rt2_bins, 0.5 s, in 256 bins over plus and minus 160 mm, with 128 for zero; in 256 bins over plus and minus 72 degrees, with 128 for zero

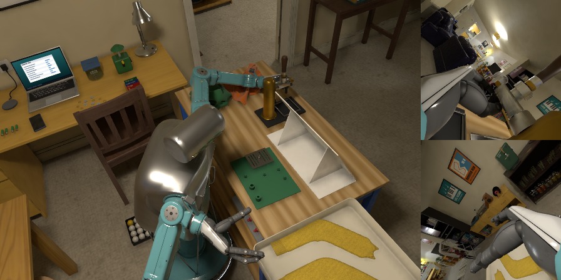R 408 -358 408, 93 37 0, 35 -89 -29, 96, tips 15 -12 123, 21 106 124, 4 106 125. L 482 565 164, 59 -79 16, -80 -60 -1, 17, tips 15 -24 124, 15 -69 125, 6 -43 72. Base. Camera 461 -762 1223, -20 65 -73, 98 18 -11

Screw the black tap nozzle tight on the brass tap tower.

0 128 128 128 128 128 128 0 128 128 128 128 128 128 128 128 128 130 128 127 128 129 80 211 128 128 128 128 128 128 128 128 130 128 128 128
